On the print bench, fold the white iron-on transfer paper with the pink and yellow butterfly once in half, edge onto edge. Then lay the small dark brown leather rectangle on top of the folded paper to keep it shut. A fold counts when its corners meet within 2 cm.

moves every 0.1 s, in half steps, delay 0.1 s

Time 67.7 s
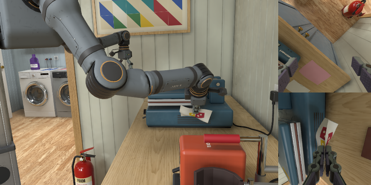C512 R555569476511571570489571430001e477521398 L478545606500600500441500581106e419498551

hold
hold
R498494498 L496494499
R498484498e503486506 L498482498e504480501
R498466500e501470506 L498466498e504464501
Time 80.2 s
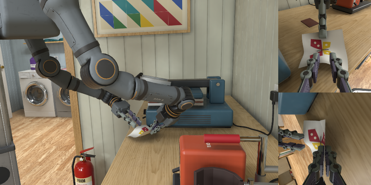C512 R511589479454571554546571447001e470518414 L493588499559541430424499435022e398521505

L498534500
L496532501
L496522503
hold
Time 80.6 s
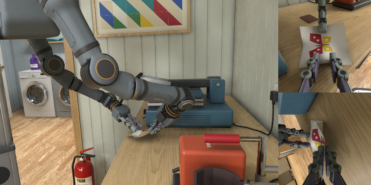C512 R511589479454571554546571446001e470518414 L493594499559541430424500435022e402520509

hold
hold
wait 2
L498500498
hold
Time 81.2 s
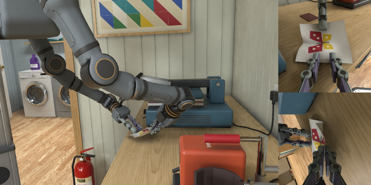C512 R511589479454571554546571447001e470518414 L493595499559541431424500435022e403519510

hold
hold
L498500498
hold
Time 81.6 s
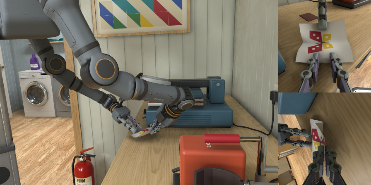C512 R511589479454571554546571447001e470518414 L493595499559541431424500435022e403519510

hold
L498500500
L498502500
hold
